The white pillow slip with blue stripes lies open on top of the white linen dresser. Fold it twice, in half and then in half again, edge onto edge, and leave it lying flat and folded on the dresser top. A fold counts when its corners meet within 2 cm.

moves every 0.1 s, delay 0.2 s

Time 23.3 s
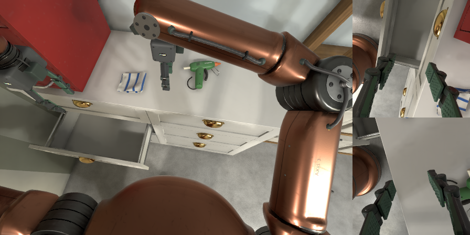C567 R494608333499600501512499599064e570564290 L401612315500600500519500598060e348579252

hold
hold
L508502508500500500460
L517504517500500500460
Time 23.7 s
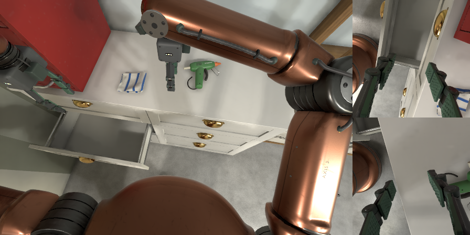C567 R495608333500600500512500599064e571563289 L401612315500600500520500598060e348579251

L529508529500499500460
L537511537500499500460
L542514542501499500460
L543516544501500500463
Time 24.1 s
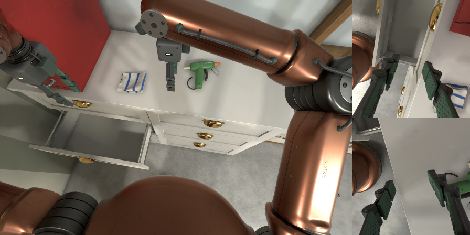C567 R495608333500600500512500599064e571563290 L409614323500600499519501598037e352573259

L543519544501500500500
L542521545
L540524545
L539527545
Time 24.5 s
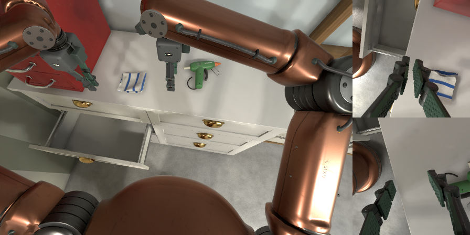C567 R495608333500600500512500599064e571563289 L425620339499600499519501598000e362565273

L536531545501499499500
L532533544
L523533538
L514531531
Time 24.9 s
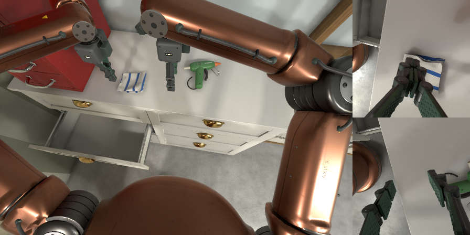C567 R495608333500600500512500599064e571563289 L437630353500600499518501598000e374563287

L504525524
L497519520
L492513518
L491509517
